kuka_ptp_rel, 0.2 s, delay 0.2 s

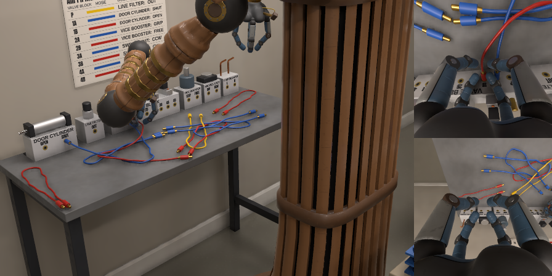R joints 70 62 -71 125 70 -115 -1, 569 -367 274, 11 1 -99, 70 71 8, 33, tips 0 -26 178, 26 0 179, 0 26 179, -26 0 179. L joints 31 47 -74 93 37 -93 -4, 742 80 51, 23 -3 -97, -60 79 -16, 34, tips 0 27 179, 28 0 178, 0 -26 179, -22 1 177. Torso joints 384. Base. Camera -836 1109 766, 69 -60 -40, -67 -74 -4

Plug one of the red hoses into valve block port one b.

R: PTP_REL {A1 -0.02, A2 0.01, A3 0.01, A4 0.04, A5 0.02, A6 -0.02, A7 0.05}
R: GRIP(33.3)
L: PTP_REL {A1 -2.21, A2 0.73, A3 1.87, A4 -3.24, A5 2.10, A6 -2.12, A7 1.96}
L: GRIP(34.0)
L: SET_thumb({thumb_x 0.0, thumb_y -0.9, thumb_z 0.1})
SET_base({forward -0.3, left 0.0, turn_left 0.00})
